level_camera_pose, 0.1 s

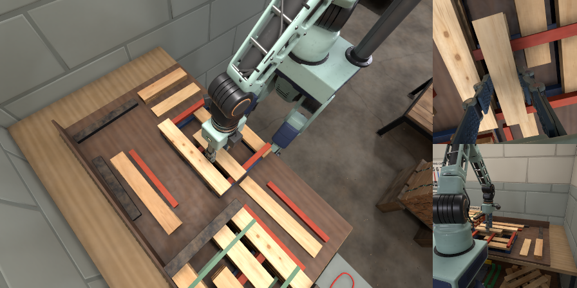R 58 618 261, 1 100 1, 73 -1 69, 44. Base. Camera 1535, 8 91 42, 100 -8 0
R515654315501600501573499569044 B500500500

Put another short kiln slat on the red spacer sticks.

R515655315501600500573499569058
